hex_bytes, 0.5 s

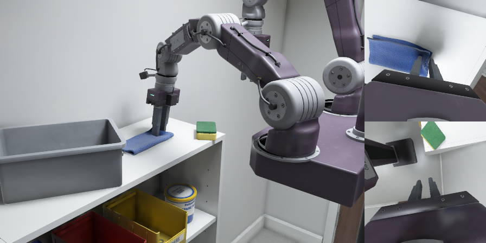R 232 316 1332, 0 100 0, -82 0 57, 22. L -65 483 1238, -12 99 -4, 60 11 79, 23. Camera 499, 1 34 94, 100 -3 0

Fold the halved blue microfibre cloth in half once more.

800800800800800800CBC8008018107FB80A801DB0
